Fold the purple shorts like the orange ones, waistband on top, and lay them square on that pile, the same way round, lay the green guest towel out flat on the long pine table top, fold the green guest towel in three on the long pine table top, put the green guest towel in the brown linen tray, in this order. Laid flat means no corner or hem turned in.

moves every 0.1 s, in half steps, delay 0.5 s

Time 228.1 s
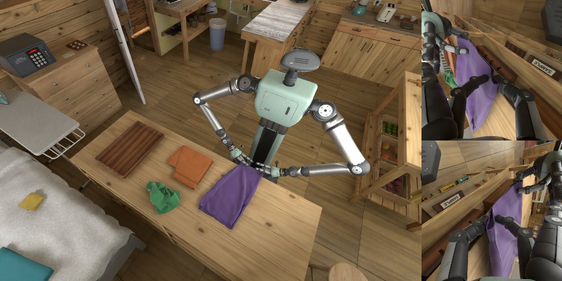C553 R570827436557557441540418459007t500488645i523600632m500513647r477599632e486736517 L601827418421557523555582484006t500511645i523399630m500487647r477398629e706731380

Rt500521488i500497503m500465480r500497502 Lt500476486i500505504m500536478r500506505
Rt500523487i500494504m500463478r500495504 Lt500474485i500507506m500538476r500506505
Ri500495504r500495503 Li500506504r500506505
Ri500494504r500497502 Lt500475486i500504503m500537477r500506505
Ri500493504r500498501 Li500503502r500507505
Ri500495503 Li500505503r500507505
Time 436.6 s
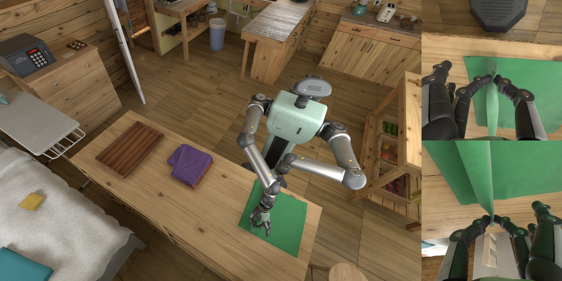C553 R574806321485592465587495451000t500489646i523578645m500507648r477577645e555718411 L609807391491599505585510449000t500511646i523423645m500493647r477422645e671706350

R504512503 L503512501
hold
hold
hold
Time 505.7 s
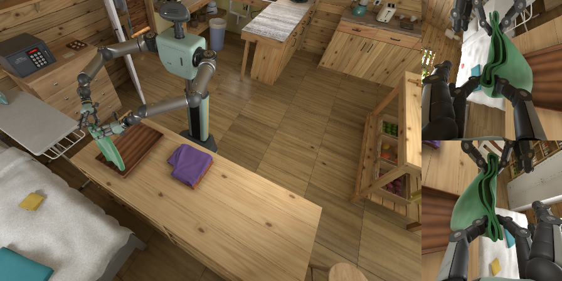C553 R321740452530553421464429439004t500489645i523578645m500511648r477577645e317692584 L347740436416553489537571561004t500507645i523423646m500485648r477422645e481689465

R515532524e499508507 L517532523
R515534524502500499500 L518534524502500499500
R516528525 L518530524
R517532527502500499500 L520534528502500499500
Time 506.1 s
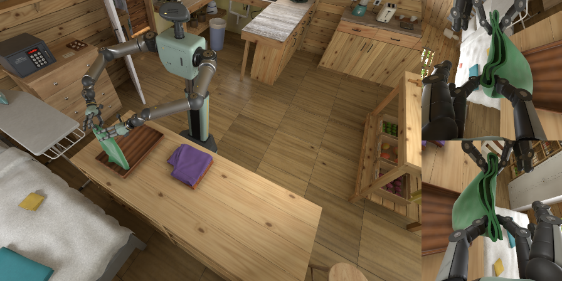C553 R324748456530553421464430439004t500489645i523578645m500511648r477577645e317696588 L350748440416553489537570561004t500507645i523423646m500485648r477422645e484694465

R517530527503500501500 L519530526502498499500
R516530525503502501500 L519532526503498498500
R517530527503502498500 L519530526
R518530529 L520530528502500499500
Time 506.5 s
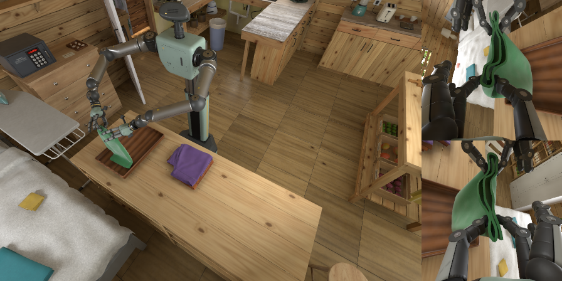C553 R326756461531554421463431438004t500489645i523578645m500511648r477577645e316698592 L353756445416554490537569561004t500507645i523423646m500485648r477422645e486697465

R518528529503500501500 L521528525
R518528529503500501500 L519526526502498499500e505510502
R518528529503500498500 L519528526503498496500
R516530528 L517528527
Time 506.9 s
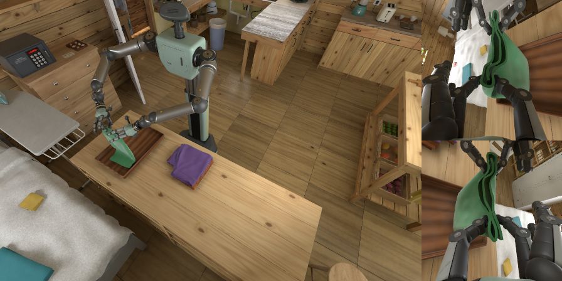C553 R330763466530555422462432437004t500489645i523578645m500511648r477577645e316701596 L356763450417555490538568563004t500507645i523423646m500485648r477422645e489702465

R516528525503502501500 L517528527503500498500
R517530527504502500500 L518528529503500498500
R518530529 L520528528503498498500
R518530529503500498500 L520528528503498496500
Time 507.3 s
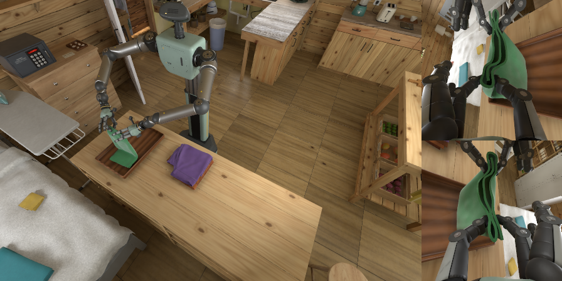C553 R333770472531556423462433436004t500489645i523578645m500511648r477577645e316703600 L360770456418556491538567564004t500507645i523423646m500485648r477422645e492705466

R517528527505500497500e500502504 L520528528503498496500
R517526527506502499500 L521530525503500498500
R517526527504502500500 L521530525505500497500e504512503
R517526527504500500500 L521528525
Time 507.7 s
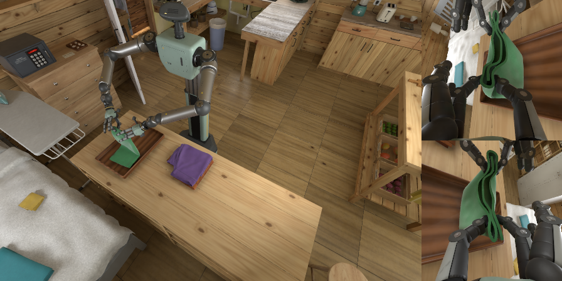C553 R337777478531558424461435435004t500489645i523578645m500511648r477577645e317705603 L363776462419558492539565565004t500507645i523423646m500485648r477422645e494708466

R513522523503500498500 L516520521503498498500
R510516517 L513516516
R506508510 L508508507
hold
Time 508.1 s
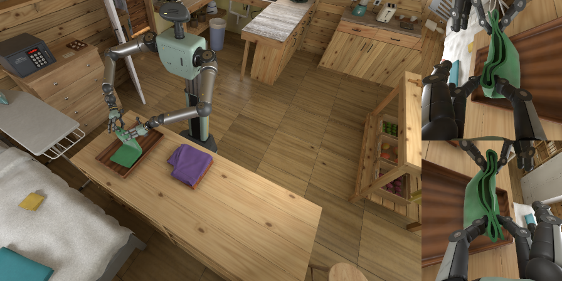C553 R340783483531560426460438433004t500489645i523578645m500511648r477577645e317706605 L366783468420560493540562567004t500507645i523423646m500485648r477422645e496712467

hold
hold
hold
hold
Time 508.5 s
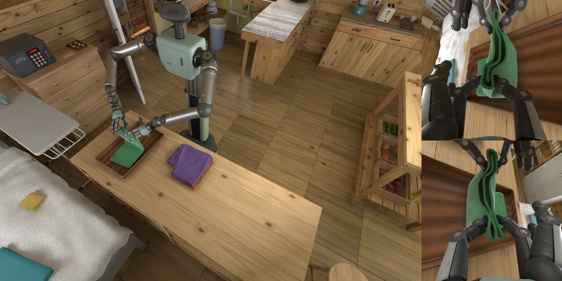C553 R342788487532561427459440432004t500489645i523578645m500511648r477577645e317708608 L369788472421561494541560569004t500507645i523423646m500485648r477422645e497714468

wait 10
R506502506503500501500 L506502506499498498500
R509506511 L510506513501498497500
R510512517503500501500 L514512522501496497500
R512518525503500501500 L516518525501494497500
R515520526505500502500 L518522529503494496500e498508505
R515522524 L518522529503496496500
R514522522503498501500 L517520527500496496500
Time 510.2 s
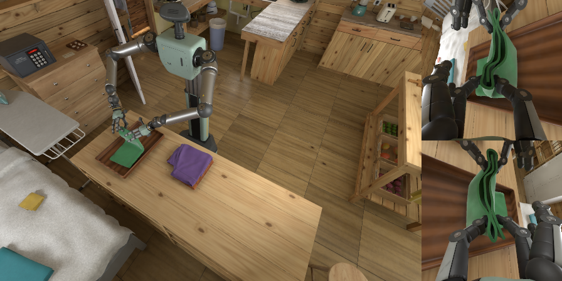C553 R343789488532561428459440431004t500489645i523578645m500511648r477577645e317708608 L369788472421561493541560569004t500507645i523423646m500485648r477422645e497715468

R516524525505498502500 L517522527502494495500
R516520525 L516520525503494496500
R517522527504500500500 L517522527501494497500
R517522527505500502500 L517522527501496497500
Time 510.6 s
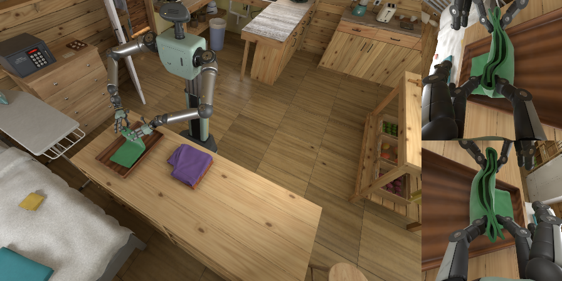C553 R345793492532564430460442429004t500489645i523578645m500511648r477577645e317708610 L372793477423563491540558571004t500507645i523423646m500485648r477422645e498717469

R515520524 L517520527501496497500
R515522524504500503500 L518522524500496496500e497510506
R514522524504500503500 L517524523502496495500
R514522524504500503500 L518524524502496495500
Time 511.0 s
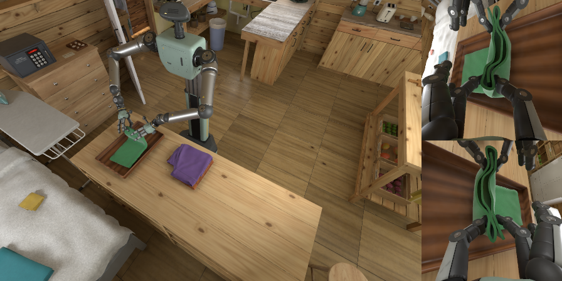C553 R348798497532566432461443428004t500489645i523578645m500511648r477577645e318709611 L375798482425566490539556573004t500507645i523423646m500485648r477422645e498720471

R516524525505500502500 L519524526500494496500
R516522525 L519520526501494497500
R515520524504500503500 L520522528501496497500
R514522524504502503500 L519522526500496496500e496512505
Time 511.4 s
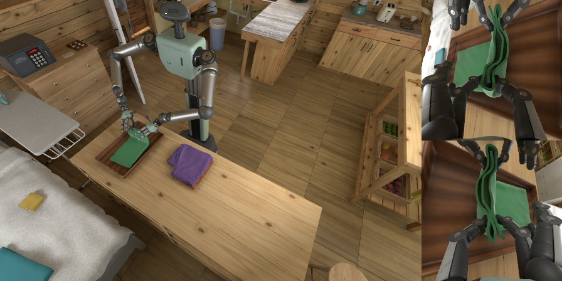C553 R351803502531568434461445426004t500489645i523578645m500511648r477577645e319711613 L378803488427568487539555574004t500507645i523423646m500485648r477422645e499723473

R515522524504502503500e501504497 L518522524502496495500
R512516521504502503500 L514518517
R510508513 L511512512501498497500
R508506510503500501500 L508506507499498498500
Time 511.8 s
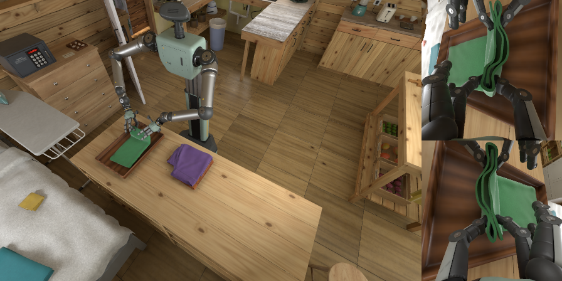C553 R354809507531570436462447424004t500489645i523578645m500511648r477577645e319712614 L382808494430570486538553576004t500507645i523423646m500485648r477422645e499727475

R504500503501500502500
hold
L504498500
Rm500464478r500501500 Lt500479488i500500499m500537479
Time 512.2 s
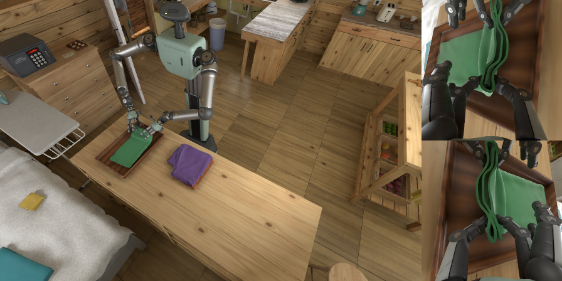C553 R357813512529572437462448423004t500489645i523578645m500511648r477577645e320713615 L385813498432572485538552577004t500507645i523423646m500485648r477422645e498729476

Rt500514492i500506497m500473485r500507497 Lt500487493i500493496m500528486r500494497
Rt500500498i500515491m500493495r500514492 Lt500503498i500484491m500509495r500486492
Rt500490500i500519489m500508499r500520487 Lt500514500i500477486m500496498r500477485
Rt500489500i500516489m500511499r500518488 Lt500516500i500483489m500493499
Rt500489500i500512491m500511499r500513490 Lt500515500i500488491m500492499
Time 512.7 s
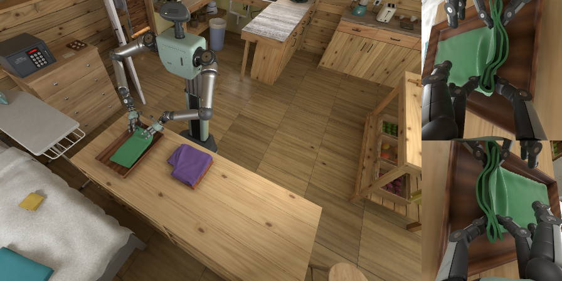C553 R358815513529573438463449423004t500489645i523578645m500511648r477577645e320714615 L385814499433573484538552577004t500507645i523423646m500485648r477422645e498730477

Rr500507494 Lt500509500m500494500r500495495
Rt500498500i500504497m500502500 Lt500503500m500498500
Ri500504496 Lt500499500
R503498501i500504496 Lm500501500r500499499
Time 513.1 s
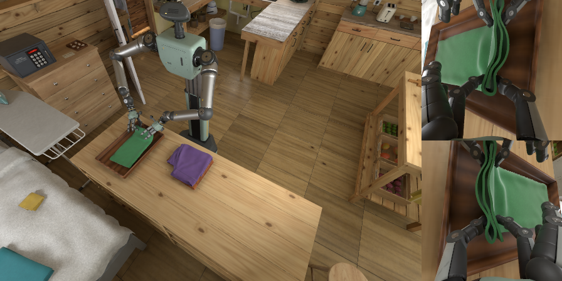C553 R358815513528573438463449423012t500484645i523594637m500514647r477593637e320714615 L386814499433573484538552577012t500514644i523405636m500484646r477406636e498730477

Lr500500501
Rm500499500
Lr500500501
hold
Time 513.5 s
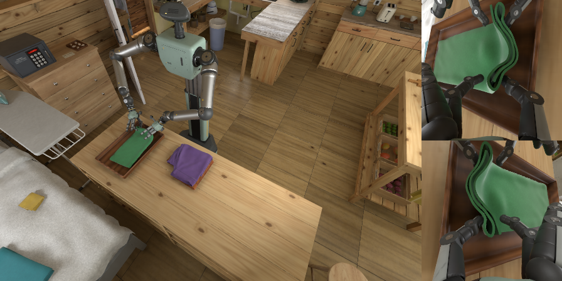C553 R358814513528573438462449423028t500476645i523599632m500522646r477602629e320713615 L386814499433573484537552577029t500524645i523398629m500478646r477398629e498730477

hold
Lr500499499
hold
hold
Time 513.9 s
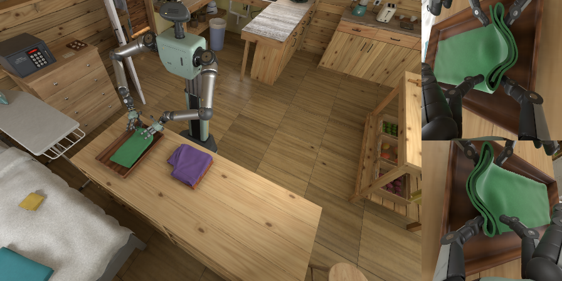C553 R358814513528573438463449423027t500477645i523602629m500521646r477603629e320713615 L386814499433573484537552577027t500523645i523397629m500479646r477397629e498730477

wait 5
R501494506 L507496501
R500490512 L513492502
R495486516 L520486503
R492484518 L524482503
R493480520 L526480502
R495480519 L524480505
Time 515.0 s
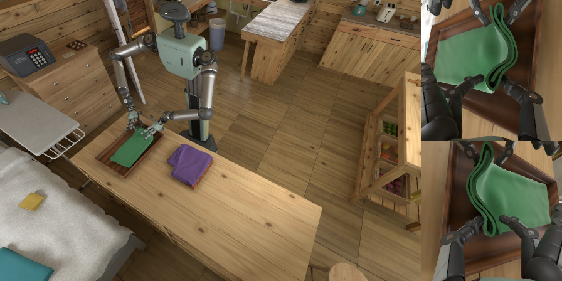C553 R358814513529573438463449423026t500477645i523602629m500521646r477603629e320713615 L386814499433573484537552577026t500523645i523397629m500479646r477399631e498730477

R491480521 L525480504
R492480523 L524480503
R492480523 L526480502
R495480519 L524480503e516484491
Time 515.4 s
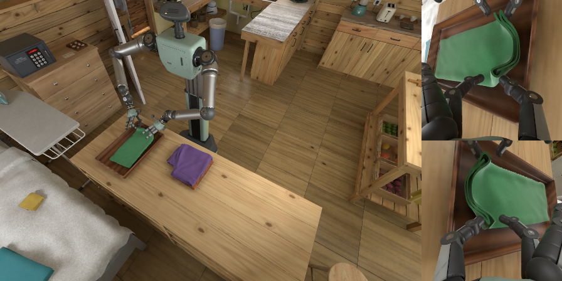C553 R356812517528573438462449423026t500477645i523602629m500521646r477603629e319711618 L390811499433573484537552577026t500523645i523397629m500479646r477399631e502729476

R495480519 L524480503
R495480519 L523480504
R495484516 L520484503
R498488513 L513488502
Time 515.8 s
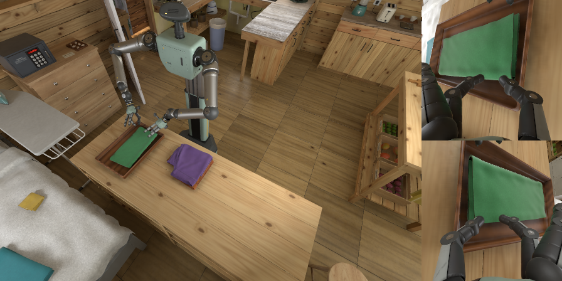C553 R354808521528573438462449423026t500477645i523602629m500521646r477603629e319707623 L394807500433573484537552577026t500523645i523397629m500479646r477399631e507727475

R500492509 L507492501
hold
hold
hold
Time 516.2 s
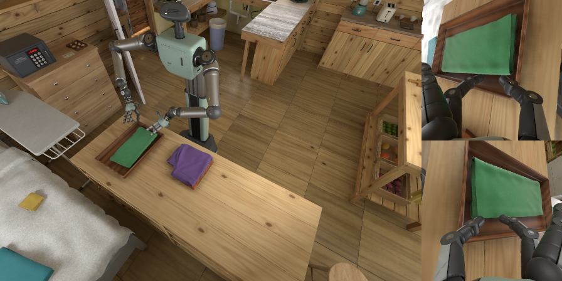C553 R352804525528573438462448423026t500477645i523602629m500521646r477603629e318703628 L399803500433573484537552577026t500523645i523397629m500479646r477399631e511724473

R499488507t500496500m500504500 L512490500t500505500m500496500
R495476516t500493500m500508500 L522478502t500508500m500492500
R492462527t500489500m500511500 L533464502t500511500m500489500
R489454534t500488500m500512500 L543456504t500512500m500488500
R488450536t500487500m500512500 L547452502t500513500m500488500e544464494
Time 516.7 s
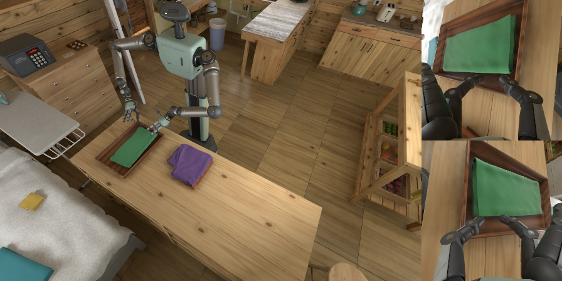C553 R352802527528573438463449423026t500477645i523602629m500521646r477603629e319702630 L400802500433573484537552577026t500523645i523397629m500479646r477399631e513723473

R487452535t500487500m500512500 L545452498t500513500m500488500
R486450533t500487500m500512500 L545452498t500513500m500488500
R490454531t500487500m500512500 L542454502t500513500m500488500
R489454534t500487500m500512500 L545452503t500513500m500488500
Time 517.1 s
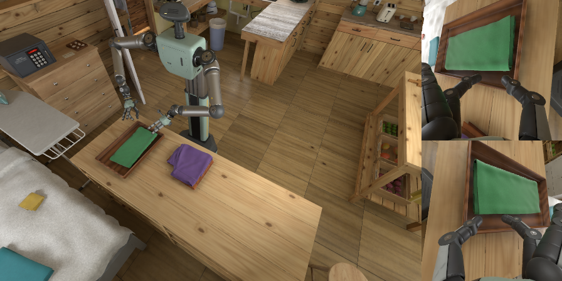C553 R350798530528573438463449423038t500472645i523602629m500527646r477603629e319698634 L404798500433573484537552577039t500529645i523397629m500472646r477399631e517721472

R489456534t500487500m500512500 L544454501t500513500m500488500
R490462528t500486500m500512500 L535464501t500512500m500488500
R495472519t500487500m500512500 L526474502t500512500m500488500
R497486511t500488500m500512500 L514486501t500513500m500488500
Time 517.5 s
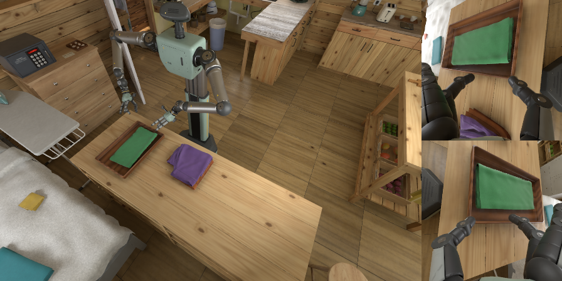C553 R347788537528573438463448423065t500458645i523602629m500541647r477603629e321689643 L413787500433573484537552577066t500542645i523397629m500459646r477399631e528713472

Rt500487500m500512500 Lt500514500m500488500
Rt500488500m500512500 Lt500514500m500489500
Rt500493500 Lt500509500
hold
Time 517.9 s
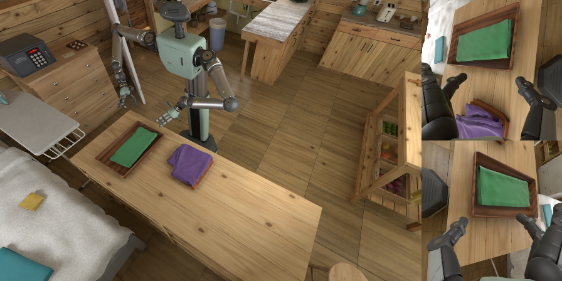C553 R345779544528573437463448423093t500444645i523602629m500555647r477603629e325681651 L422778500433573484537552577094t500556645i523397629m500445647r477399631e538707473

Rt500498500
hold
hold
hold
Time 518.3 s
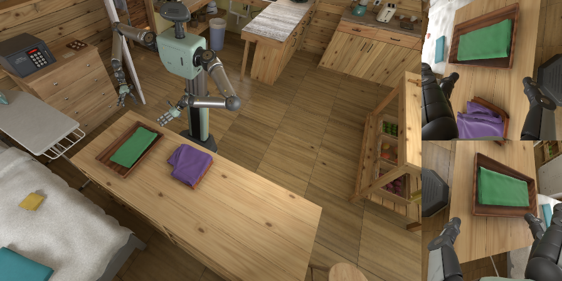C553 R344777545528573438463449423123t500429646i523602629m500570647r477603629e326680653 L423776500433573484537552577124t500571645i523397629m500429647r477399631e539705474

hold
hold
hold
hold
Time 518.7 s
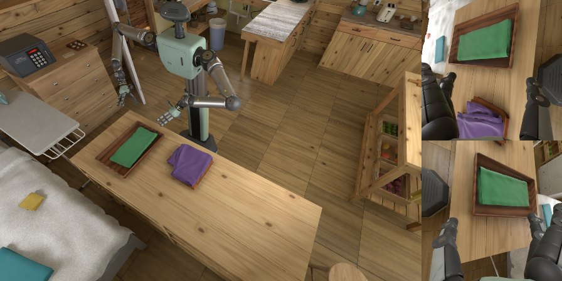C553 R344777545528573438463449423126t500425645i523602629m500574647r477603629e326680653 L423776500433573484537552577126t500576645i523397629m500426647r477399631e539705474

hold
hold
hold
hold
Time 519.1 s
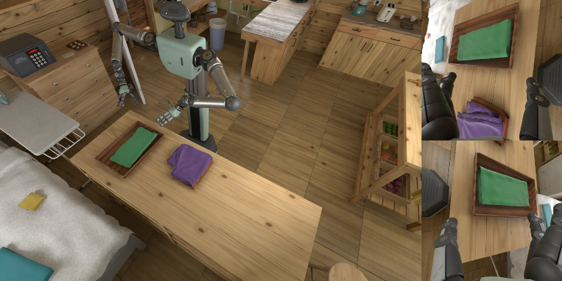C553 R344777545528573438463449423126t500425645i523602629m500574647r477603629e326680653 L423776500433573484537552577126t500576645i523397629m500426647r477399631e539705474

hold
hold
hold
hold
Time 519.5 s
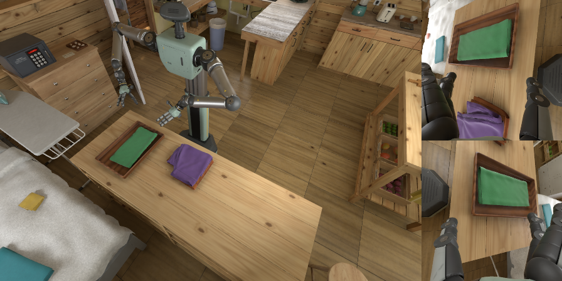C553 R344777545528573438463449423126t500425645i523602629m500574647r477603629e326680653 L423776500433573484537552577126t500576645i523397629m500426647r477399631e539705474

done
